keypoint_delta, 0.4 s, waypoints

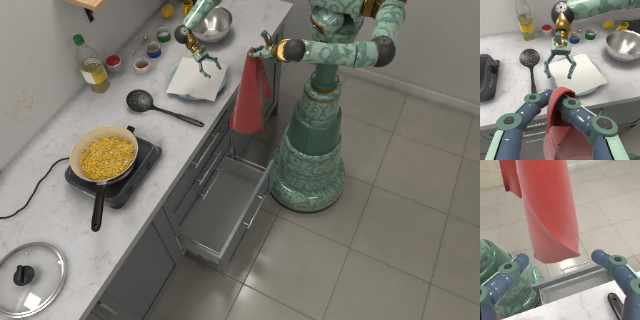R -132 1057 1070, 62 53 -57, -67 0 -74, 44, tips 0 -28 96, 0 28 97. L 10 872 968, -70 47 53, 63 8 77, 0, tips 0 0 97, 0 -8 99. Camera 2193, -3 84 54, 100 3 0

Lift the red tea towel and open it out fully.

R500500500497500497503500503t500500500i500500500 L500500500503500503497500496t500480485i500533476
